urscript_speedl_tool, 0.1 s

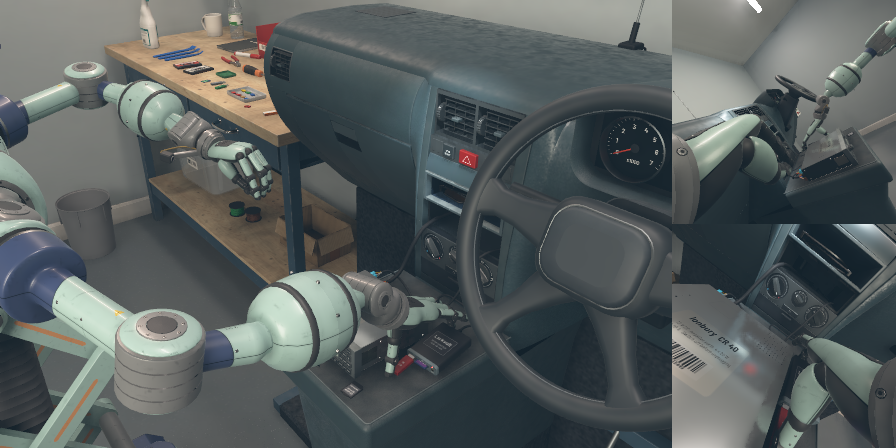R 117 699 817, 9 99 7, 76 -12 64, 96, tips 4 -21 118, 29 139 100, 0 128 116, -17 145 98. L -172 538 1103, 50 79 -36, -64 61 46, 0, tips 14 -45 123, 22 -52 126, 4 -50 125, -12 -51 122. Camera 713, -1 49 87, 100 2 0

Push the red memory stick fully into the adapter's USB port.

speedl(in_tool([0.000, 0.000, 0.000, 0.00, 0.00, 0.00]), a=5) # right
rq_move(0) # right
set_thumb([0.000, 0.000, 0.000]) # right
set_index([0.000, 0.000, 0.000]) # right
set_middle([0.000, 0.000, 0.000]) # right
set_ring([0.000, 0.000, 0.000]) # right
speedl(in_tool([0.000, 0.000, 0.000, 0.00, 0.00, 0.00]), a=5) # left
rq_move(255) # left
set_thumb([0.000, 0.000, 0.000]) # left
set_index([0.000, 0.000, 0.000]) # left
set_middle([0.000, 0.000, 0.000]) # left
set_ring([0.000, 0.000, 0.000]) # left
